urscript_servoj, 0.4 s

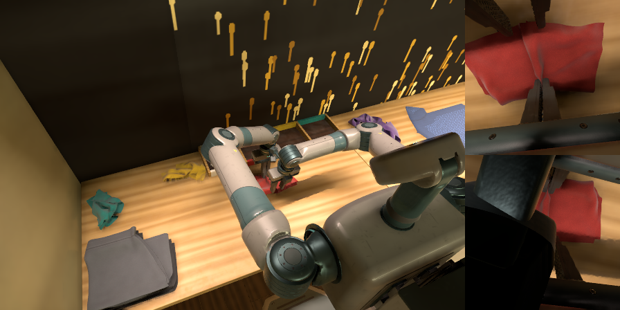R joints 69 20 -89 111 59 -91 89, 532 -19 41, 18 1 -98, 3 -100 0, 36. L joints 90 5 -121 75 101 -61 -116, 639 -13 14, -3 0 -100, 5 100 0, 3. Torso joints 736. Base. Camera -119 447 1097, 63 -25 -73, -37 -93 -1
servoj([1.1997, 0.3540, -1.5513, 1.9424, 1.0256, -1.5898, 1.5454]) # right
rq_move(184) # right
servoj([1.5775, 0.0851, -2.1113, 1.3084, 1.7572, -1.0608, -2.0269]) # left
rq_move(249) # left
set_torso([0.736])
set_base([0.000, 0.000, 0.0000])

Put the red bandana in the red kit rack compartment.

servoj([1.1859, 0.3509, -1.5593, 1.9234, 1.0100, -1.5769, 1.5348]) # right
servoj([1.5726, 0.0843, -2.1125, 1.3038, 1.7586, -1.0611, -2.0306]) # left
rq_move(255) # left
set_base([0.000, 0.000, 0.0003])
